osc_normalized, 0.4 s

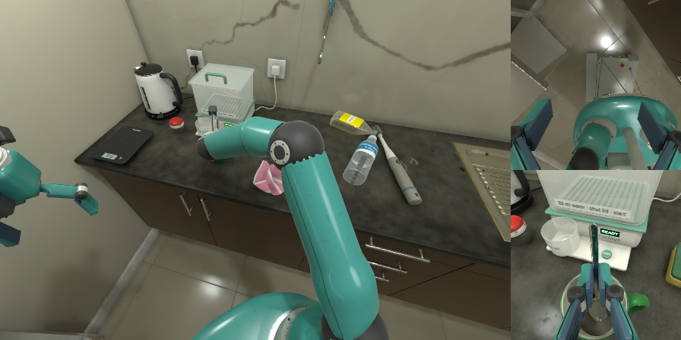R 736 -217 976, 79 -37 -49, -42 -91 0, 6. L 418 169 1167, 0 0 -100, 0 -100 0, 96. Camera 129 -38 1475, 57 -32 -76, -49 -87 0

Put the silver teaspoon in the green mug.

[-0.020, 0.014, -0.101, 0.000, 0.000, 0.000, 0.88, 0.000, 0.000, 0.000, 0.000, 0.000, 0.000, -1.00]
